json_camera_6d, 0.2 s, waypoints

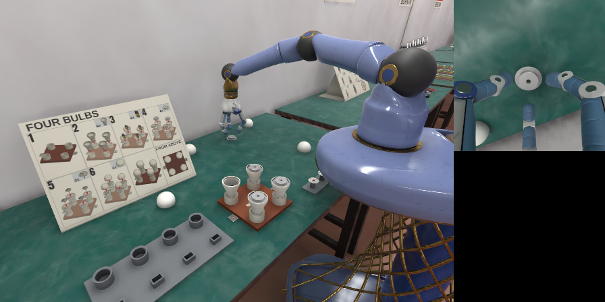R 21 -98 1126, 2 89 46, -95 -12 28, 50, tips 0 -33 146, 28 16 146, -29 16 146. Base. Camera 491, -2 -88 -47
{"arm": {"position": [0.021, -0.098, 1.126], "rotation": [-0.297, 0.446, -0.844, -0.954, -0.116, 0.275], "gripper": 0.050, "thumb": [0.000, -0.033, 0.146], "index": [0.028, 0.016, 0.146], "middle": [-0.029, 0.016, 0.146]}, "base": [0.000, 0.000, 0.000]}

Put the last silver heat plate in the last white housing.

{"arm": {"position": [0.019, -0.095, 1.136], "rotation": [-0.291, 0.456, -0.841, -0.957, -0.125, 0.263], "gripper": 0.050, "thumb": [0.000, -0.033, 0.146], "index": [0.028, 0.016, 0.146], "middle": [-0.029, 0.016, 0.146]}, "base": [0.000, 0.000, -0.001]}
